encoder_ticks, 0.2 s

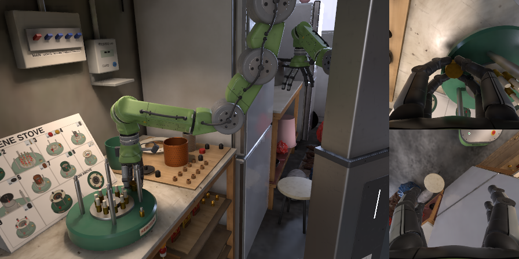R joints 14 -20 85 53 108 162 3, 466 -295 270, 0 0 -100, 0 100 0, 126, tips 18 -74 147, 18 74 147, -18 74 147, -18 -74 147. L joints 66 11 8 84 135 127 47, 255 587 72, 0 1 -100, -93 37 0, 4, tips 21 7 145, 18 -12 145, -18 -13 145, -18 13 145. Torso joints 803. Base. Camera -591 726 542, 87 -37 -33, -41 -91 -4
2211,1817,3018,2647,3272,3891,2085,126,18,-74,147,18,74,147,-18,74,147,-18,-74,147,2800,2170,2134,3000,3587,3488,2585,4,21,7,145,18,-12,145,-18,-13,145,-18,13,145,803,0,0,2048

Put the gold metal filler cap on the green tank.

2210,1817,3018,2646,3271,3891,2085,126,18,-74,147,18,74,147,-18,74,147,-18,-74,147,2801,2172,2140,2986,3583,3492,2482,0,19,-4,139,18,8,135,-18,7,136,-18,-8,136,803,0,0,2048
